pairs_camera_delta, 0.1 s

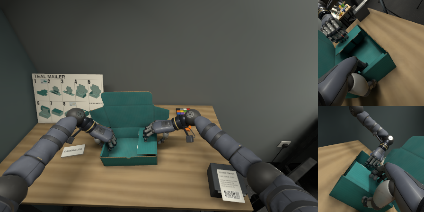R -28 167 697, -40 71 58, -92 -29 -27, 55, tips 15 12 124, 21 82 125, 4 83 126, -12 82 122, -28 84 109. L -262 212 728, -5 76 64, -100 -9 3, 3, tips 17 -41 122, 22 -60 125, 4 -59 123, -12 -57 121, -28 -57 109. Base. Camera 1522, 0 -77 -64

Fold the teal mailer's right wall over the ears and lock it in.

R: position x=-1 y=+2 z=+3 rotation rx=+0.0 ry=+0.6 rz=-0.8 grip=-1 thumb thumb_x=+0 thumb_y=+0 thumb_z=+0 index index_x=+0 index_y=+0 index_z=+0 middle middle_x=+0 middle_y=-1 middle_z=+1 ring ring_x=+0 ring_y=+0 ring_z=+0 little little_x=+0 little_y=+0 little_z=+0 | L: position x=+1 y=+8 z=+6 rotation rx=-0.5 ry=-0.3 rz=+0.1 grip=-3 thumb thumb_x=+4 thumb_y=-34 thumb_z=-21 index index_x=-2 index_y=+21 index_z=-10 middle middle_x=+0 middle_y=+8 middle_z=-4 ring ring_x=+0 ring_y=+3 ring_z=-1 | base forward=+0 left=+0 turn_left=+0.0
